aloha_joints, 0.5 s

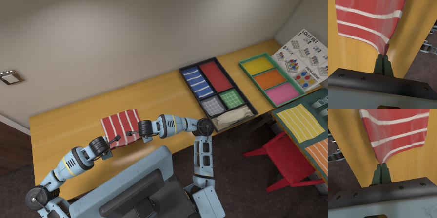R joints 137 32 -80 107 -86 99 -14, 504 -114 968, 20 0 -98, 98 0 20, 2. L joints 136 31 -81 107 -86 99 -13, 504 108 967, 20 0 -98, -98 0 -20, 2. Torso joints 297. Base. Camera 168 -48 1943, 41 -22 -89, -41 -91 4
[2.379, 0.535, -1.405, 1.866, -1.510, 1.731, -0.234, 0.02, 2.383, 0.551, -1.405, 1.873, -1.507, 1.734, -0.242, 0.02, 0.297, 0.000, 0.000, 0.000]

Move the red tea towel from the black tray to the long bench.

[2.290, 0.545, -1.415, 1.905, -1.389, 1.747, -0.186, 0.02, 2.290, 0.559, -1.413, 1.908, -1.385, 1.743, -0.195, 0.02, 0.297, 0.000, 0.000, 0.000]
